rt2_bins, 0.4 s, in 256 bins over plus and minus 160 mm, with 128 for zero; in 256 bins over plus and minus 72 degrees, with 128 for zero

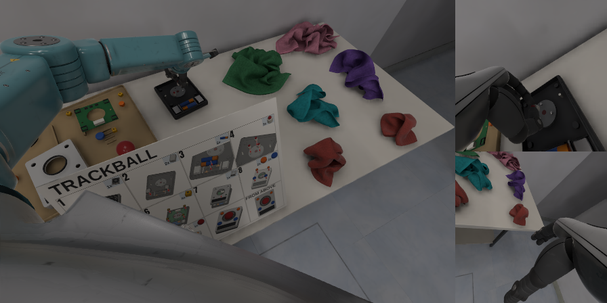R 392 -410 189, 0 0 -100, 100 0 0, 96, tips 15 -12 123, 21 106 124, 4 106 125. L 595 375 53, 2 6 -100, -43 -90 -6, 1, tips 17 -34 107, 18 -56 109, 7 -45 63. Base. Head 20 60. Camera 123 22 569, 47 17 -87, 34 -94 0

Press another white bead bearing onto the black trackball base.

0 128 128 128 128 128 128 0 128 128 128 128 128 128 128 128 128 133 124 118 128 128 128 255 128 129 128 128 128 128 128 128 128 128 128 128 128 128
